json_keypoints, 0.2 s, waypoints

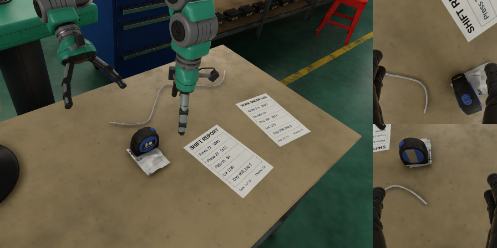R 591 -50 112, 78 -12 -62, -16 -99 -2, 126, tips 0 -75 146, 12 74 147, -12 74 147. L 758 99 83, 1 0 -100, 72 -69 1, 126, tips 0 76 146, 12 -74 147, -12 -74 147. Camera 1099 -372 602, -39 60 -70, 74 66 14
{"right": {"points": [498.1, -36.1, 186.0, 603.2, 22.1, 113.3, 579.2, -122.0, 110.0], "thumb": [0.0, -75.0, 145.5], "index": [11.5, 74.3, 146.9], "middle": [-11.5, 74.2, 146.9]}, "left": {"points": [756.9, 99.1, 202.8, 810.8, 48.0, 83.6, 705.4, 149.2, 82.1], "thumb": [0.0, 75.5, 145.7], "index": [11.5, -74.4, 146.9], "middle": [-11.5, -74.2, 146.9]}}

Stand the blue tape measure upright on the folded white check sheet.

{"right": {"points": [498.0, -37.1, 186.4, 602.3, 22.2, 113.2, 579.2, -122.0, 109.3], "thumb": [0.0, -74.9, 145.6], "index": [11.5, 74.2, 147.0], "middle": [-11.5, 74.1, 147.0]}, "left": {"points": [751.4, 108.0, 218.8, 803.0, 55.6, 99.1, 702.1, 161.3, 98.5], "thumb": [0.0, 74.6, 145.8], "index": [11.5, -73.7, 147.1], "middle": [-11.5, -74.1, 146.9]}}
